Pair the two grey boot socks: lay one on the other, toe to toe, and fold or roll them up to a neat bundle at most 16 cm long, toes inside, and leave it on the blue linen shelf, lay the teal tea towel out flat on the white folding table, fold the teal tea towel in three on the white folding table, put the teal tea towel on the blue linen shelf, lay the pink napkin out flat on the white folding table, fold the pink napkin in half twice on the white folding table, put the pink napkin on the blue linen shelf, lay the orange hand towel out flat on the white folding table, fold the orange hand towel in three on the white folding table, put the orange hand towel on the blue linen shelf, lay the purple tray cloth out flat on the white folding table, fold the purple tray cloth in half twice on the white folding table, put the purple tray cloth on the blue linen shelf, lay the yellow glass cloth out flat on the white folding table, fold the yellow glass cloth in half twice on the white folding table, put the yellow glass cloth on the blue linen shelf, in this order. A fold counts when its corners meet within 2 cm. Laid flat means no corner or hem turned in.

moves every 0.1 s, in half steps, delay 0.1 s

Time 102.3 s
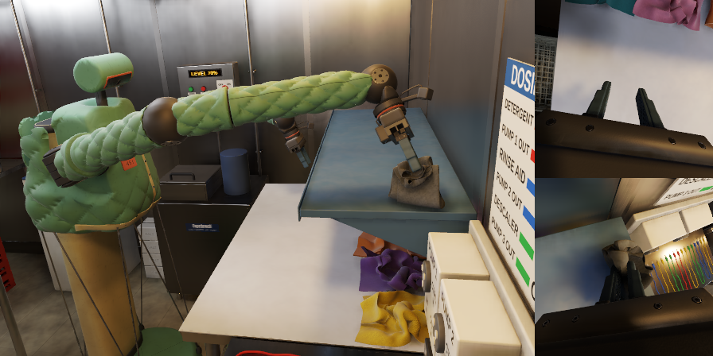C520 R574580472527578444462455419012e431548511 L532642683541590487471499404040e454589804

R505522525493502505500
R505522528493502505500
R504520529495504503500
R504518529496504502500
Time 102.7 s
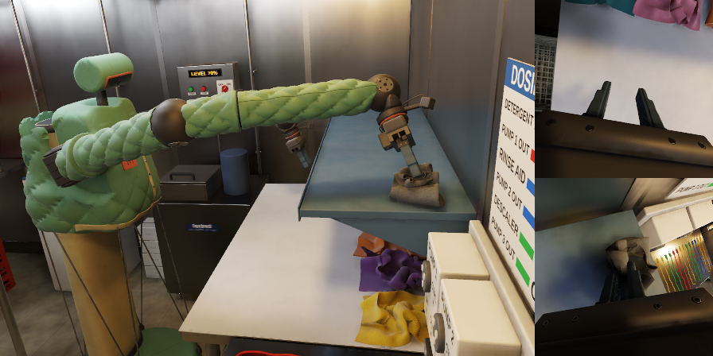C520 R577585477523577441462451422012e435550515 L532642683541590487471499404040e454589804

R503512524497502503500
R500506513497502503500
R498502506
hold
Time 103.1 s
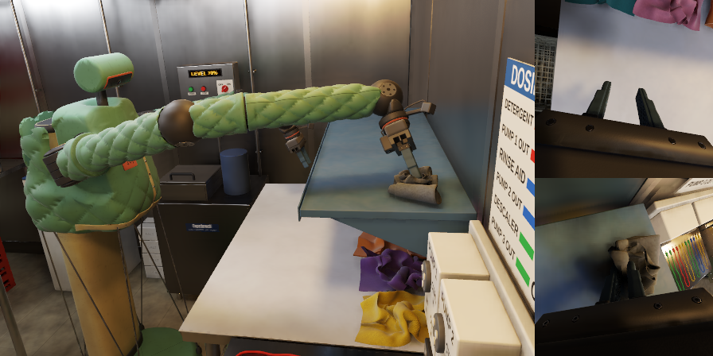C520 R578589483520576438462448424012e438552519 L532642683541590487471499404040e454589804

hold
hold
R494496500504498498500
R496496502507496498514
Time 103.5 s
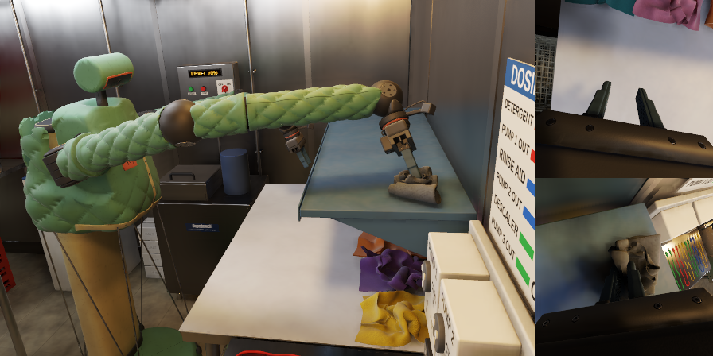C520 R578589483520576438462448423012e438552519 L532642683541590487471500404040e454589804

R496496502511494496507
R496498505517494496518
R496498505517492496500
R498498506517492496522
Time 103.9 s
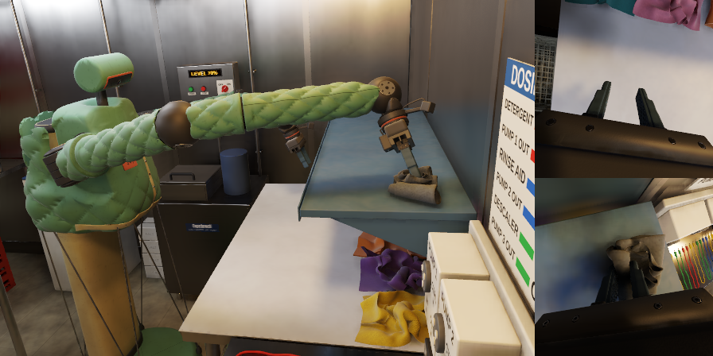C520 R579589484524581447464457417019e436552516 L532642683541590487471499404040e454589804

R498498509520492496500e518520516
R498498512520492496508
R497498513520492496500
R498500514517492496503
